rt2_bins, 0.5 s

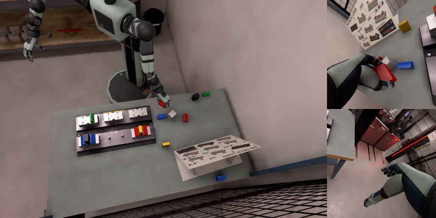R 539 -158 1178, 0 0 -100, 100 0 0, 81, tips 13 -10 103, 18 89 104, 3 90 105, -11 90 102. L 282 576 997, 0 0 -100, -2 -100 0, 51, tips 13 -8 105, 17 -72 105, 3 -72 105, -11 -66 102. Base. Camera 788 819 2129, -38 -17 -91, -56 82 8

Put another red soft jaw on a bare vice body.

0 128 128 128 128 128 128 0 128 128 128 128 128 128 128 128 128 128 128 128 200 64 132 129 127 76 145 130 115 122 128 136 126 129 134 126 128 129 128 128 128 128
